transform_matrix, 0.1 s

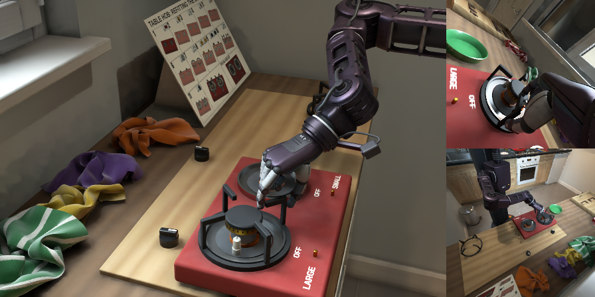R 526 16 114, 23 9 -97, 88 41 24, 29, tips 13 10 105, 13 68 105, 5 37 62, -8 34 54, -18 34 49. Base. Camera 612 681 586, 0 -87 -49, -100 0 0
matrix: -0.423 0.877 0.228 0.526 0.906 0.414 0.090 0.016 -0.015 0.245 -0.969 0.114; gripper: 0.029; thumb: 0.013 0.010 0.105; index: 0.013 0.068 0.105; middle: 0.005 0.037 0.062; ring: -0.008 0.034 0.054; little: -0.018 0.034 0.049
base: 0.000 0.000 0.000

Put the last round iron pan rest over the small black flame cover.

matrix: -0.423 0.877 0.228 0.526 0.906 0.414 0.090 0.016 -0.015 0.245 -0.969 0.116; index: 0.013 0.067 0.105; middle: 0.005 0.036 0.061; ring: -0.008 0.034 0.056
